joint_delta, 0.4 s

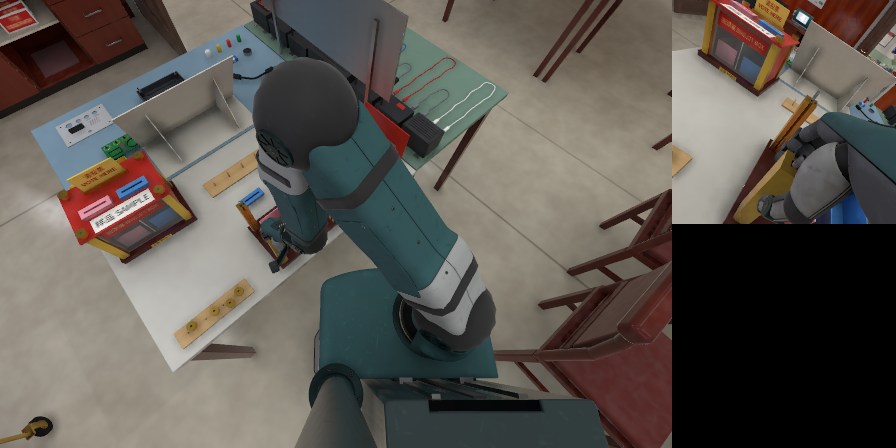R joints -54 40 141 -40 18, 277 344 952, -12 16 -98, 77 64 1, 40, tips 15 19 124, 22 74 125, 4 74 125. Torso joints 788. Base. Head 0 66. Camera 0 173 1717, 41 0 -91, 0 -100 0

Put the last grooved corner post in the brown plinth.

R496448509555449500t500500500i500500500m500500500 B500500500
